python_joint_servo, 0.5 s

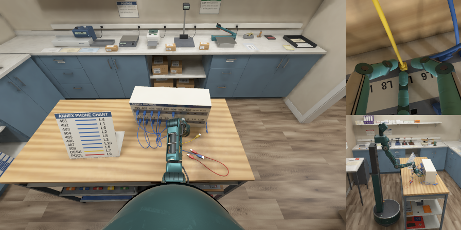R joints 1 21 82 -24 -85 -38, 636 -49 75, 74 5 -67, 45 71 55, 24, tips 0 -20 152, 22 13 152, -14 8 152. Torso joints 816. Base. Head 0 50. Camera 107 0 807, 64 0 -77, 0 -100 0
arm.servo_j([0.023, 0.360, 1.436, -0.427, -1.479, -0.662])
arm.gripper.move(0.024)
arm.move_thumb(0.000, -0.020, 0.152)
arm.move_index(0.022, 0.013, 0.152)
arm.move_middle(-0.014, 0.008, 0.152)
torso.move(0.816)
base.move(0.000, 0.000, 0.000)
head.move(0.000, 0.872)

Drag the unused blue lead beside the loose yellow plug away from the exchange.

arm.servo_j([0.024, 0.338, 1.514, -0.425, -1.529, -0.687])
arm.gripper.move(0.023)
arm.move_thumb(0.000, -0.018, 0.152)
arm.move_index(0.022, 0.013, 0.153)
